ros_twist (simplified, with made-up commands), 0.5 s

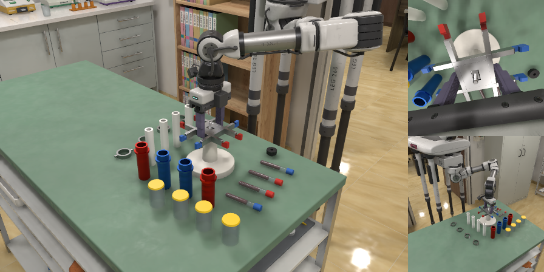R 665 1 121, 0 0 -100, -99 13 0, 63. Base. Camera 1400 506 608, -71 -50 -50, -58 81 0

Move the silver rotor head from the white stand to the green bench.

twist: {linear: {x: 0.001, y: -0.012, z: 0.122}, angular: {x: 0.00, y: 0.00, z: 0.00}}
gripper: {position: 0.053}
cmd_vel: {linear: {x: 0.000, y: 0.000}, angular: {z: 0.000}}
